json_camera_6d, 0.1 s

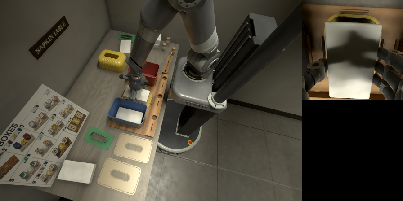R -92 -51 898, -7 48 87, 26 -84 48, 85, tips 0 -58 176, 30 51 178, 0 51 178, -30 51 178. Base. Camera 836, 7 -48 -88
{"arm": {"position": [-0.092, -0.051, 0.898], "rotation": [-0.964, -0.257, 0.066, 0.256, -0.837, 0.483], "gripper": 0.085, "thumb": [0.000, -0.058, 0.176], "index": [0.030, 0.051, 0.178], "middle": [0.000, 0.051, 0.178], "ring": [-0.030, 0.051, 0.178]}, "base": [0.000, 0.000, 0.000]}

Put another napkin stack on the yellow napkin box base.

{"arm": {"position": [-0.092, -0.049, 0.901], "rotation": [-0.965, -0.253, 0.063, 0.251, -0.839, 0.483], "gripper": 0.070, "thumb": [0.000, -0.048, 0.176], "index": [0.030, 0.046, 0.177], "middle": [0.000, 0.045, 0.177], "ring": [-0.030, 0.045, 0.177]}, "base": [0.000, 0.000, 0.000]}
